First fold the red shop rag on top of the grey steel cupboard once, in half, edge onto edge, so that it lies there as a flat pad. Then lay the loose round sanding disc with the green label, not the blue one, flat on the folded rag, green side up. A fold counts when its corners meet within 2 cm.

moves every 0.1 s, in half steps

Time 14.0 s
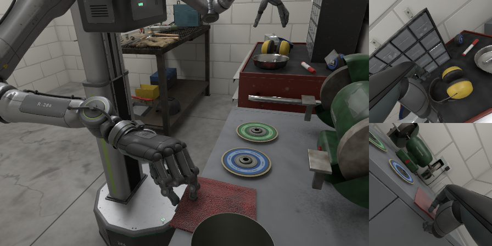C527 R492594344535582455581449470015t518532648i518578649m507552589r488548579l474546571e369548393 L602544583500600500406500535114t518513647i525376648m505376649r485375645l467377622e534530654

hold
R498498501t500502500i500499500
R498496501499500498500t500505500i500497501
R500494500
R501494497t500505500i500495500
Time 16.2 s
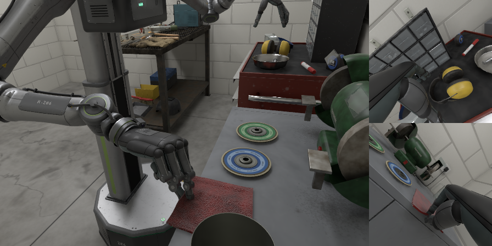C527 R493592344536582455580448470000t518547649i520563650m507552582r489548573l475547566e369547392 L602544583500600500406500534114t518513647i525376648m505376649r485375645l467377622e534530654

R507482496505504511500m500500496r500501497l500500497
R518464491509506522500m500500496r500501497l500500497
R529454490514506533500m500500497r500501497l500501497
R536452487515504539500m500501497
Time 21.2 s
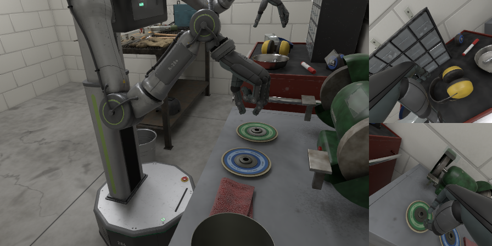C527 R538576406501600498593498465007t518538648i518573649m508552588r488548579l475547571e448578417 L602544584500600500406500534114t518513647i525376648m505376649r485375645l467377622e533530654

hold
hold
hold
hold
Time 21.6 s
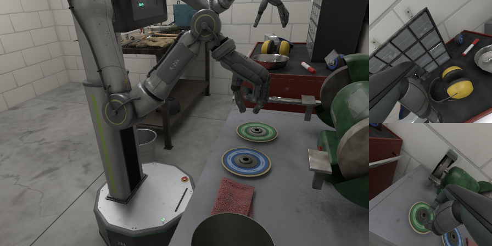C527 R538576408501600499594498465007t518538648i518573649m508552588r488548579l475547571e449578418 L602544584500600500406500534114t518513647i525376648m505376649r485375645l467377622e533530654

R497498499
hold
Rt500493502i499511501m499501505
Rt499467502i498538498m498512525r499502515l500499505
Rt500440492i500562487m497550544r497525544l499505531
Rt499435481i503563477m496580536r495573552l494541553
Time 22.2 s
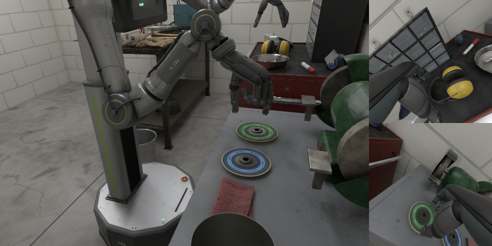C527 R538576408501600499594499465042t517518651i517598650m506558606r488548589l475546575e449578418 L602544584500600500406500534114t518513647i525376648m505376649r485375645l467377622e533530654

Rt499452477i504542479m499580513r496599525l488590532
Rt498475483i507520487r500581496l488590499
Rt501491491i505507495m501523494l495559474
Rt502497496m501512494l500521481
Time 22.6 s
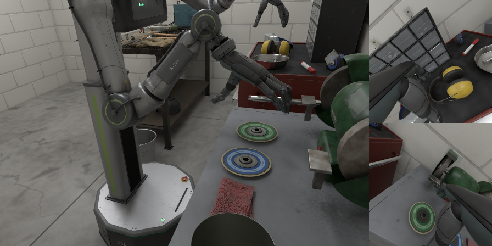C527 R538576408501600499594498465114t516457627i524653626m504647630r485653623l462641607e449578418 L602544584500600500406500534114t518513647i525376648m505376649r485375645l467377622e533530654

Rl501508490
R499500498t500501500i500499501m500499501r500499501l501500500
R504510496t500505504i500495505m500493507r500495505l502495506
R511524495t500508508i500492508m500490510r500492508l503492509
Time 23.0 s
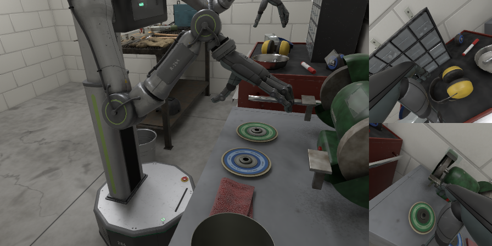C527 R539577407501600499594498465114t518458626i525652627m505651630r485653623l464647602e449578418 L602544584500600500406500534114t518513647i525376648m505376649r485375645l467377622e533530654

R517536494t500511510i500490510m500489510r500490509l502492509
R521542492t500511508i500489509m500489509r500489509l501491508
R519540493t500511507i500489508m500489508r500489509l501491508
R513536494i500489508m500494504r500489508l501490508
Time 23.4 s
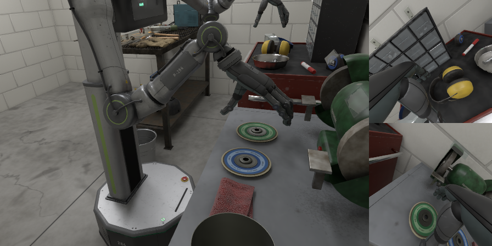C527 R543584406501600500594499465114t518471637i525639639m505637642r485640635l466635613e449579421 L602544584500600500406500534114t518513647i525376648m505376649r485375645l467377622e533530654

R509532496499498498500t500505503i500495503m500494503r500495503l500497503
R507530496i500495503m500496502r500495503l500496503
R504528496t500503502i500496502m500497502r500497502
R503524496t500505503
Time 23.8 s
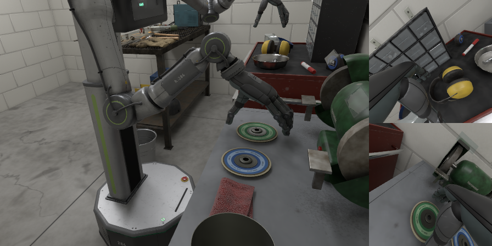C527 R544589406501600499594499466114t518477641i525632644m505631646r485632641l467629618e447581424 L602544583500600500406500534114t518513647i525376648m505376649r485375645l467377622e533530654

R503516496t500503500i500495502m500497501
Rt500498498i501500500m500499500
Rt500501501
R497498499t500510503i500497501m500498500
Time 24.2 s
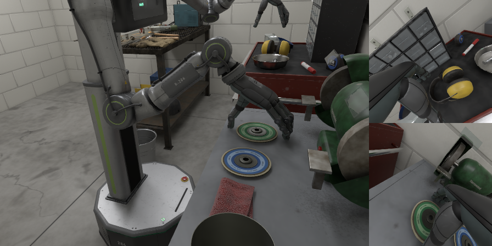C527 R545592406501600499594498466114t518479642i525629645m505629646r485631641l467628619e447581424 L602544584500600500406500534114t518513647i525376648m505376649r485375645l467377622e533530654

Rt500522506i499490503m500494501
Rt500499500i500500501m500500501r500498501l500499501
Rt500491498i500501501m500499502r500496503l500496503
Ri500501501m500499502r500496503
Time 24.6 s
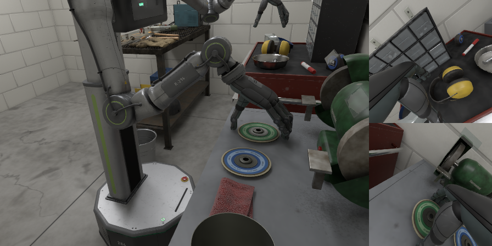C527 R545592406502600499594498465114t518485645i525627647m505627647r485629642l467627620e447581425 L602544584500600500406500534114t518513647i525376648m505376649r485375645l467377622e533530654

Ri500495502m500496502r500495502l500494504
Ri500494502m500495501r500494501l500495503
Rr500494500
Ri500496500m500496500r500495500
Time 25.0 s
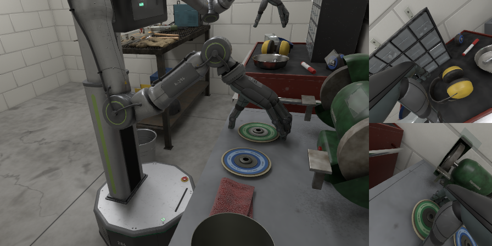C527 R545591406502600499594498466114t518481643i525622649m505623649r485622645l467620624e447581425 L602544584500600500406500534114t518513647i525376648m505376649r485375645l467377622e533530654

Ri500495500m500494500r500495500l500497502
Ri500501500r500494500l500496502
Ri500503500m500494500r500494500
Rm500494501r500494500
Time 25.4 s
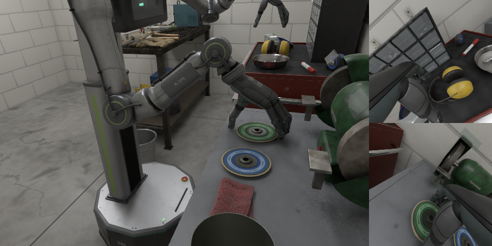C527 R545591406502600499594498466114t518480643i525621649m505619649r486615644l467617626e447581425 L602544584500600500406500534114t518513647i525376648m505376649r485375645l467377622e533530654

Rm500494501r500494500l500498501
Rm500494501r500494500
Rm500495500r500494500l500498501
Rm500495500r500494500l501496502
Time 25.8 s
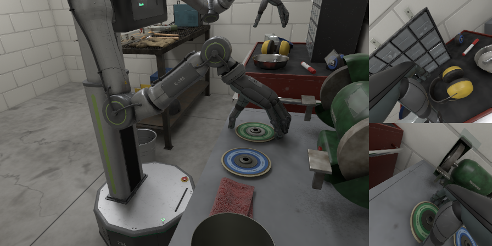C527 R545591406502600499594498466114t518480643i525621649m505615649r486608644l467615627e447581425 L602544584500600500406500534114t518513647i525376648m505376649r485375645l467377622e533530654

Rm500495500r500495500
Rm500495500r500494500l500496501
Rm500495500r500501500l500497501
Rm500495500l500497501
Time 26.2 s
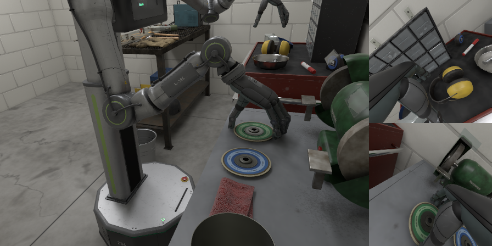C527 R545591406502600499594498466114t518480643i525621649m505611649r485603644l467609629e447581425 L602544584500600500406500534114t518513647i525376648m505376649r485375645l467377622e533530654

Rm500495500l500494501
Rt500502500i500499500m500499500r500506500l500499500
Rt500507502i500496501m500498500l500505498
Rt500512503i500494501m500497500
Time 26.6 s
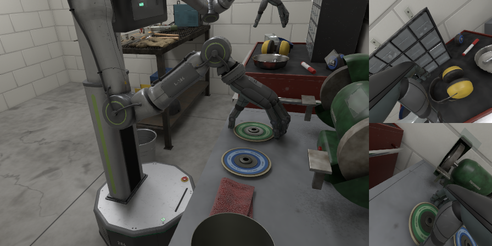C527 R545591406502600499594498466114t518481643i525620649m505610648r485609644l467608629e447581425 L602544584500600500406500534114t518513647i525376648m505376649r485375645l467377622e533530654

Rt500513504i500494502m500496501l500504499
Rt499509502i500496501m500493500r500499500
Rt498506501i500497500m500489500r500498500
Rt498506501i500497500
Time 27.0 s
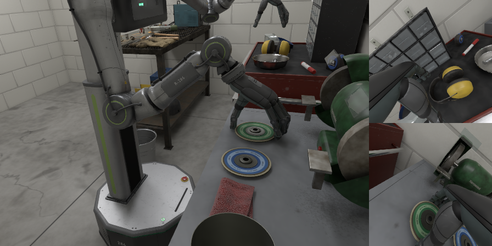C527 R545591406501600499594499465109t519487646i525614651m505614649r485609644l467612628e447581424 L602544584500600500406500535114t518513647i525376648m505376649r485375645l467377622e533530654

hold
Rr500501500
hold
R498500496
R498488496
R496470493
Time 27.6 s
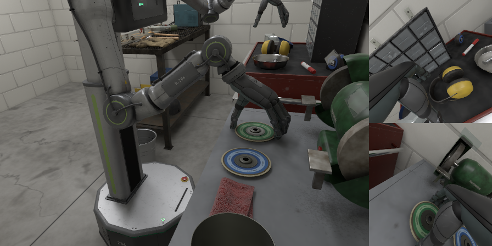C527 R545591406501600499594499465109t519487646i525614651m504613649r485609644l467612628e447581424 L602544584500600500406500534114t518513647i525376648m505376649r485375645l467377622e533530654

R489450479t497505501r500499500
R480440461
R468454431t501514504i500490499m500491500r500498500l500497502
R459474409r500498500l500493502
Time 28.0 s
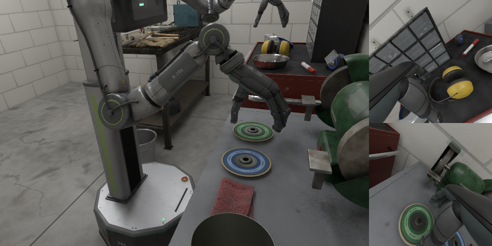C527 R542582400502600499594498465093t517494648i525609651m505601649r485608644l467611628e446576412 L602544584500600500406500535114t518513647i525376648m505376649r485375645l467377622e533530654

R466488423t501506500i500507498m500498500r500496500l500491502
R479496457t500497498i500509499m500499500r500495500l500498501
Ri500503499m500496500r500494500l500501499
Rt500501499r500495500l499502498
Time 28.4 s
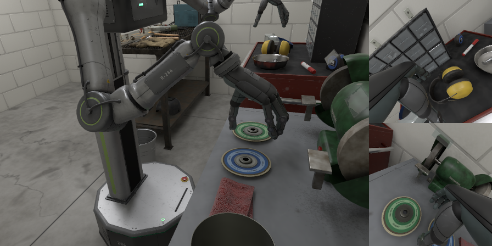C527 R538581390502600500594498466087t518499648i525612649m505596649r486603644l468602631e439571400 L602544583500600500406500534114t518513647i525376648m505376649r485375645l467377622e533530654

Rt500505500i500495500m500495500r500495500l499501499
Rt500506500i500494500m500495500r500495500l499503498
R497498499t500507500i500494500m500495500r500495500l499504498
Rt500506500i500495500m500495500r500495500l499508498
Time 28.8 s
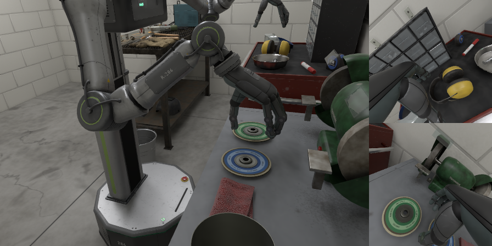C527 R538581390502600499594498466073t518506648i525604649m505589649r486596644l468599632e439571401 L602544583500600500406500534114t518513647i525376648m505376649r485375645l467377622e533530654

Rt500506500i500495500m500495500r500495500
Rt500506500i500495500m500495500r500495500l499507498
Rt500506500i500495500m500495500r500495500
R497500499t500506500i500495500m500495500r500495500
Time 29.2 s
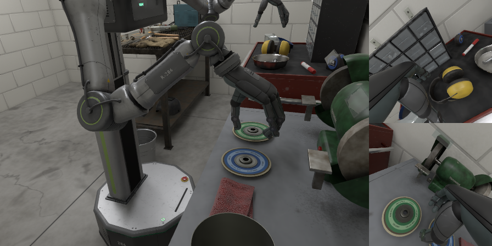C527 R538581390502600499594498465059t518513648i525598649m505583649r486590644l467606630e439571401 L602544583500600500406500535114t518513647i525376648m505376649r485375645l467377622e533530654

Rt500506500i500495500m500496500r500496500
Rt500505500i500495500m500495500r500496500
Rt500505500i500495500m500496500r499496500
Rt500504500i500495500m500495500r499496500
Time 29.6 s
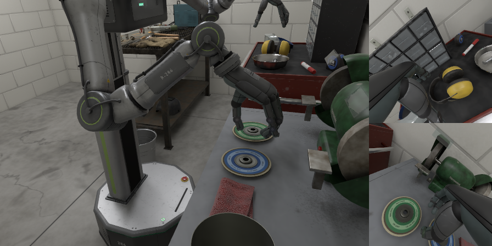C527 R538581390502600499594498466047t518520648i525592649m505577649r485585644l467606630e439571401 L602544583500600500406500534114t518513647i525376648m505376649r485375645l467377622e533530654

Rt500504500i500495500m500495500r500496500
Rt500504500i500495500m500495500r500496500
Rt500504500i501495500m500495500r500496500
Rt500504500i501495500m500495500r500496500
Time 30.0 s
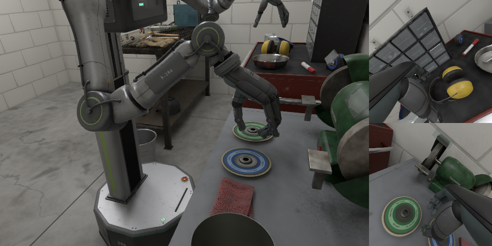C527 R538581390502600499594498465036t518525648i525585649m505571649r485580644l467606630e439571401 L602544583500600500406500534114t518513647i525376648m505376649r485375645l467377622e533530654

Rt500504500i500495500m500495500r500496500
Rt500504500i500495500m500495500r500496500
Rt500504500i500495500m500495500r500496500
Rt500504500i500495500m500495500r500496500
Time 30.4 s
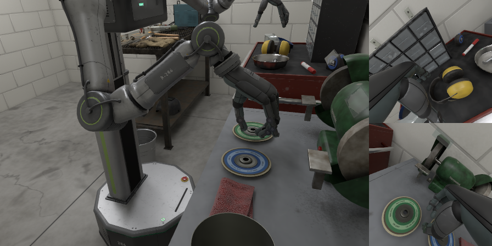C527 R538581390502600499594498465025t518529648i525579649m505565649r485575644l467606630e439571401 L602544583500600500406500534114t518513647i525376648m505376649r485375645l467377622e533530654

Rt500504500i500495500m500496500r500496500
Rt500504500i500495500r500495500
Rt500504500i500495500r500495500
Rt500504500i500495500r500495500
